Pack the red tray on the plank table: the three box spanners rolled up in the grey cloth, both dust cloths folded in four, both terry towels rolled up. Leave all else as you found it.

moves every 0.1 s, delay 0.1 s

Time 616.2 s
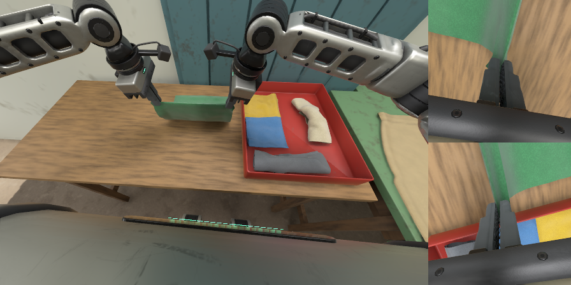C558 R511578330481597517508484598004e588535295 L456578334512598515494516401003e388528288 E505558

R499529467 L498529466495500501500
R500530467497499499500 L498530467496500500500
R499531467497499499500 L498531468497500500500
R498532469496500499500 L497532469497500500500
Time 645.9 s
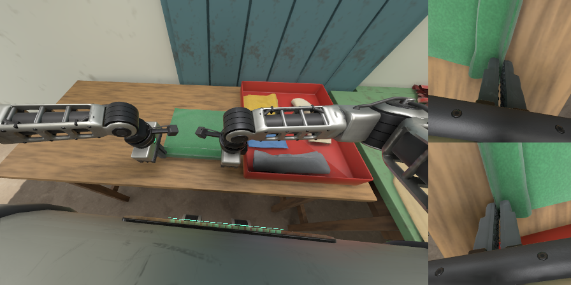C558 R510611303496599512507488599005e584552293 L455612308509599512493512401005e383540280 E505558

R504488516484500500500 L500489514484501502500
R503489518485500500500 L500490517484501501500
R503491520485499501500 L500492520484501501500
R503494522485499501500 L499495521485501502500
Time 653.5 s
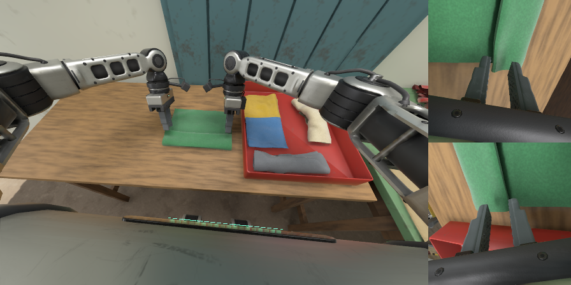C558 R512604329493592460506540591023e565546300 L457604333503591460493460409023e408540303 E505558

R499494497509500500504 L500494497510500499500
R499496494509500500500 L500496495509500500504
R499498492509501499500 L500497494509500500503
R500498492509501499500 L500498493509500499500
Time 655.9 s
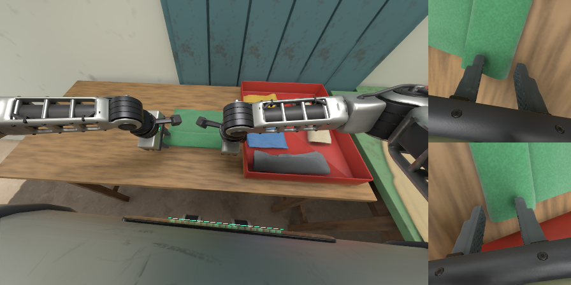C558 R510610317497595530507470595037e583547295 L456610321509595530495530405037e385539283 E505558

R500510499501500500500 L500510499502500500500
R500503498502500500500 L499504498502500500495
R500501496503500500495 L499501497502500500500
R500501496 L500500497502499500495
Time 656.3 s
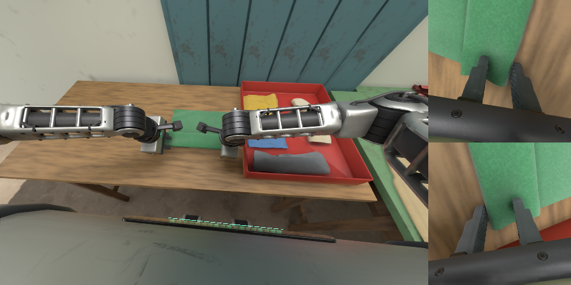C558 R510613317497594533507467594027e583550294 L457614321509594532495533406027e385541283 E505558

R500500497502500500495 L500500497502499500500
R500500497502500500500 L500500497502500499495
R500500498501500500495 L499500497
R500500498 L500501498500500500495
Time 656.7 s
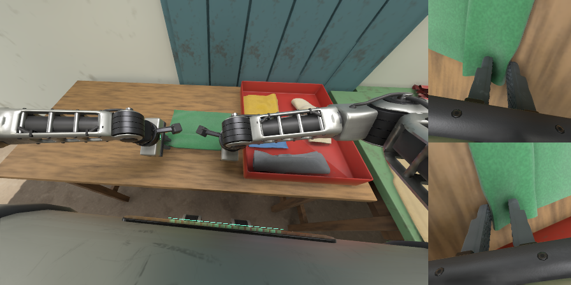C558 R510613315497593536507465593018e583550294 L456613320510593535496536407018e385542282 E505558

R500500498500500500495 L500501498
L500500499500500500496
R500500499500500500497 L500500499
hold
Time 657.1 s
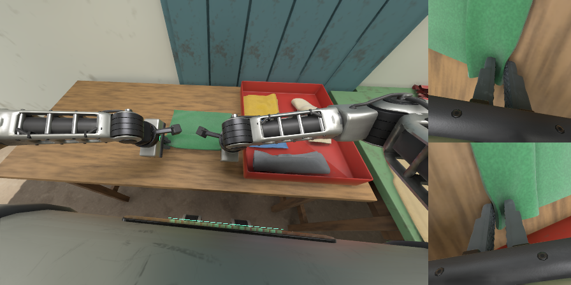C558 R510613315497593536507464593014e583550294 L456613319509593536496536407012e384542281 E505558

hold
R500500500500500499497 L500501500499500500496
R500500500500500499497
R500501501500500500497 L500501500
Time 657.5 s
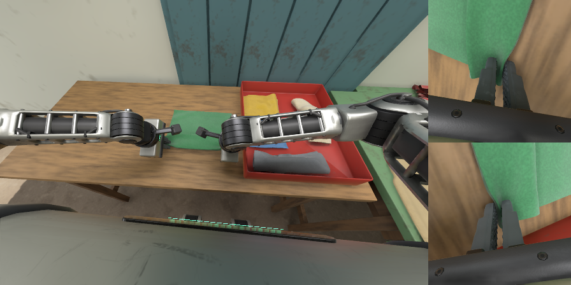C558 R510613314498593536507464593008e583550294 L456613319510593535496536407010e384542281 E505558

hold
L500501500500500500497
R500500500
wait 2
R500499489493500501504 L499500489493501500497
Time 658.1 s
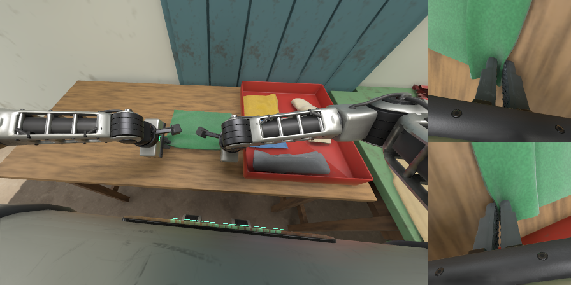C558 R510613315497593536507464593005e583550294 L457613319510593535496536407009e384542281 E505558

R501498477487500501500e503496500 L498499477487502500504
R501498471485500501500 L497499472484501501500
R501497474485500501500 L497499474484500501500
R502495484484500500500 L497497484484500501504
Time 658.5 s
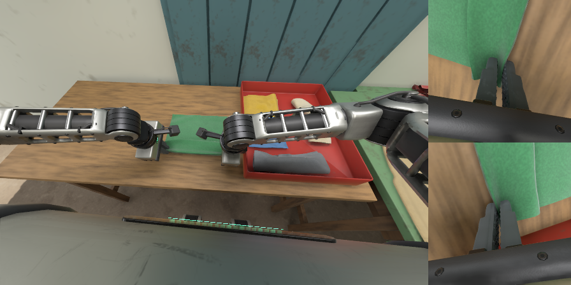C558 R510612307496597523507478597005e584550294 L456612312510597522494522403008e383540280 E505558

R503492496485499500500 L497494495485501502500
R503489506485499500500 L498491505485501502500
R503488512485500500500 L499489511485500502504
R503488516486500500500 L499490516485500502500
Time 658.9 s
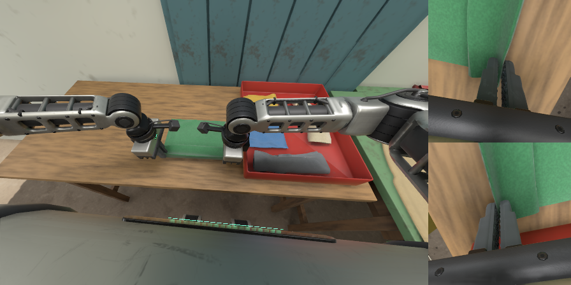C558 R511609304495600501506500600004e585548294 L456610308509600500493501400007e385538283 E505558

R503490519486500500500 L499491519486501501500e515495519
R503492522486500500500 L499493521486501501500
R503495523486500500500 L499494523486500502500
R503498524486499500500 L500497524486500502504
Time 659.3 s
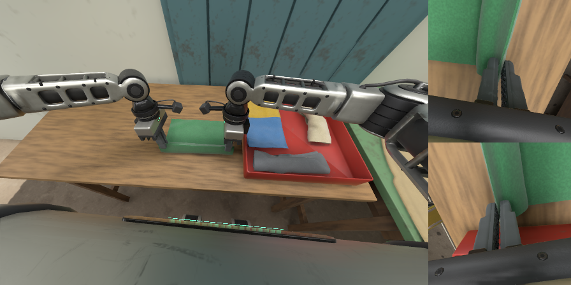C558 R511605310493598482506518598004e582546296 L456607314508598482492482402006e391537291 E505558

R503500524486499500500 L500499523486501502500
R503503523486500500500 L500502522486501501500
R503505521486500500500 L500503520486501501500
R503508518486499500500 L499505517486501502500
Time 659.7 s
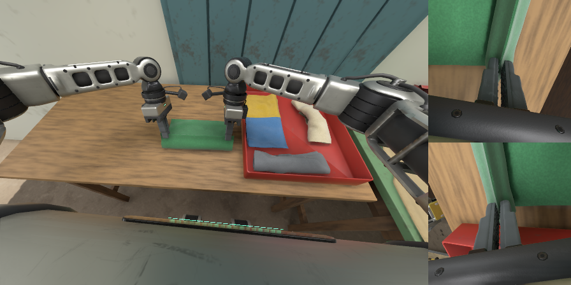C558 R512604321492591460505541591004e573547299 L457606324506591459492460409006e402539299 E505558

R503510514486499500500 L499507514486501502500
R502511509487500500500 L499508510487501501500
R502511506488500500500 L499508506488501501500
R502507503492499500500 L499505503491500501500
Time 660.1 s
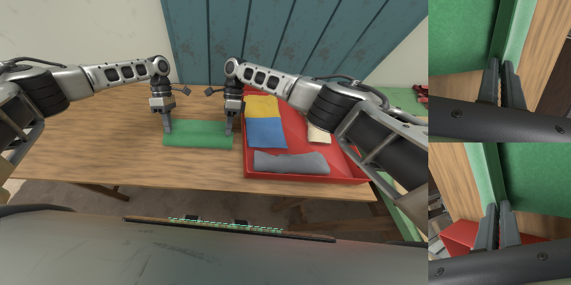C558 R512608326491581442504558581004e557548300 L457609330505581442491442419005e415543306 E505558

R502503501496499499500 L498502502496500501504
hold
hold
hold
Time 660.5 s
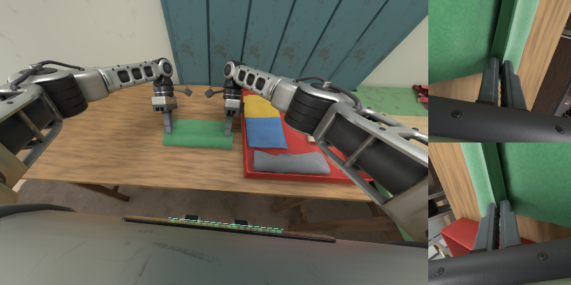C558 R512609327490576436503565576004e548549300 L457610331504576435491436424005e420545307 E505558

hold
R502501500500500499514 L498500500500500501514
L498500500500500501513
L500500500500500500497
hold
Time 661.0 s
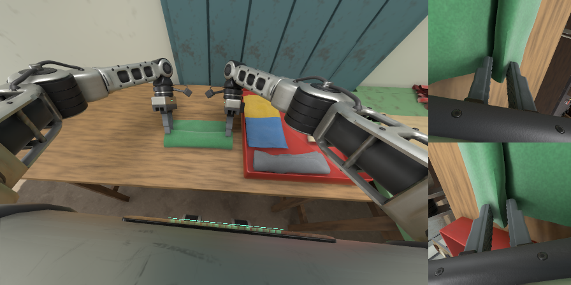C558 R512610327491576436504565576018e548549300 L457610331504576435492436424019e420545307 E505558

hold
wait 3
L500500500500500500505
hold
L500500500500500500496
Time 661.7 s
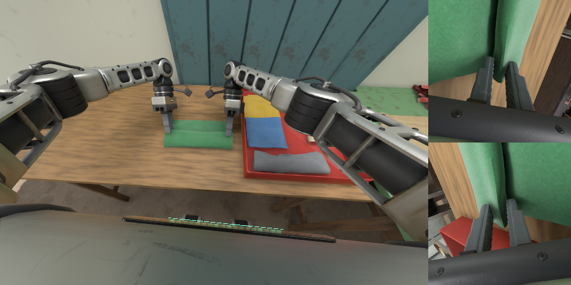C558 R513610327491576436504565576018e548549300 L457610331504576435492436424021e420545307 E505558

hold
hold
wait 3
L500500501500500500504
hold
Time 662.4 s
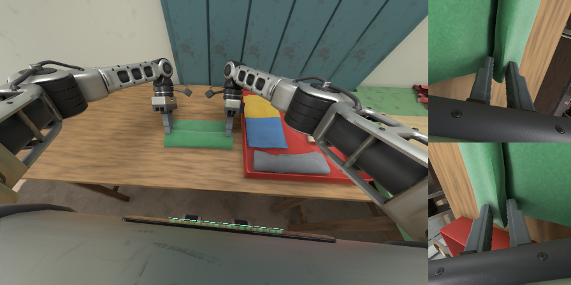C558 R513610327491576436504565576018e548549300 L457610331504576435492436424017e420545307 E505558

L500500500500500500496
hold
hold
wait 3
L500500500500500500504
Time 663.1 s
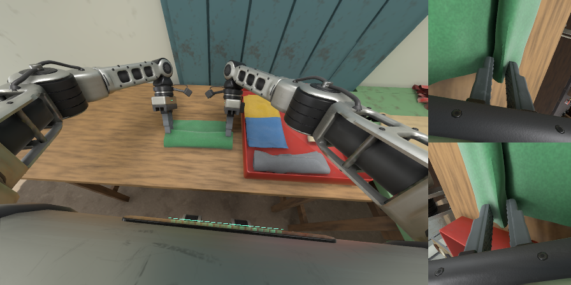C558 R513610327491576436504565576018e548549300 L457610331504576435492436424017e420545307 E505558

hold
L500500500500500500496
hold
hold
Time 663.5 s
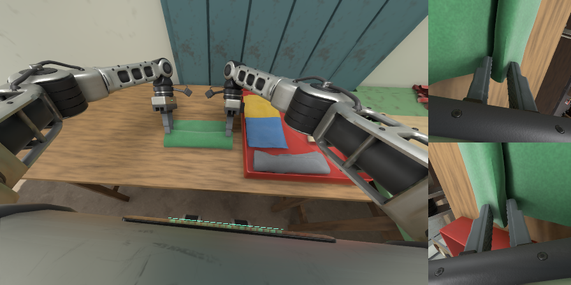C558 R513610327491576436504565576018e548549300 L457610331504576435492436424017e420545307 E505558

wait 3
L500500500500500500504
hold
L500500500500500500491
L500500500500500500496
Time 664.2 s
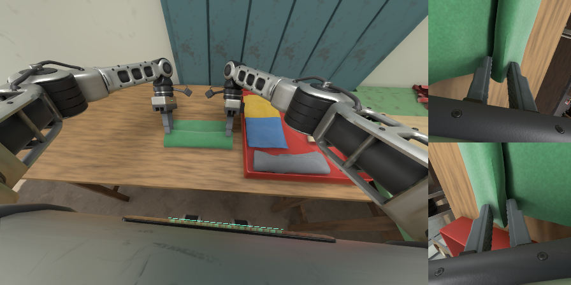C558 R513610327491576436504565576018e548549300 L457610331504576435492436424021e420545307 E505558

L500500500500500500509
hold
hold
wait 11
R500498501502500500500 L500499501502500501500
